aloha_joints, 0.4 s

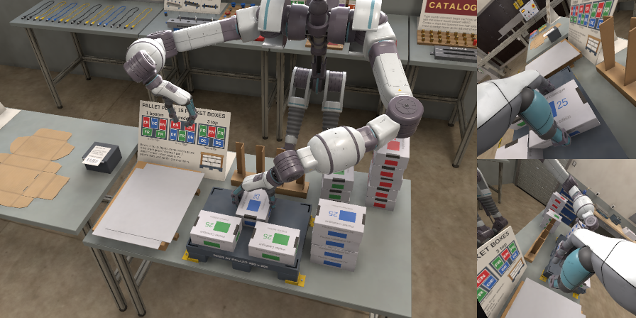R joints 87 70 -43 97 116 -92 -62, 632 -421 1081, 0 0 -100, 2 100 0, 31, tips 22 32 153, 30 83 155, 6 84 155. L joints 104 22 -88 77 102 -54 -41, 781 -102 860, 0 -1 -100, -4 100 -1, 106, tips 21 3 153, 30 -122 155, 6 -123 155. Torso joints 435. Base. Camera 1796 176 2035, -70 -23 -67, -27 96 -5
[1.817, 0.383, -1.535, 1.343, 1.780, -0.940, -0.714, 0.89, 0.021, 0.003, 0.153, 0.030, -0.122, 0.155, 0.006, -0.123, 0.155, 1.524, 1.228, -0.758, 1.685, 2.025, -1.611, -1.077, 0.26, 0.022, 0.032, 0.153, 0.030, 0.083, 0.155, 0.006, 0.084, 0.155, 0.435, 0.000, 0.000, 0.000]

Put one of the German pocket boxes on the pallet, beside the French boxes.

[1.814, 0.380, -1.534, 1.340, 1.776, -0.937, -0.717, 0.77, 0.022, -0.027, 0.155, 0.029, -0.103, 0.158, 0.006, -0.112, 0.156, 1.523, 1.229, -0.757, 1.687, 2.026, -1.610, -1.077, 0.26, 0.022, 0.032, 0.153, 0.030, 0.084, 0.155, 0.006, 0.084, 0.155, 0.436, 0.000, 0.000, 0.000]
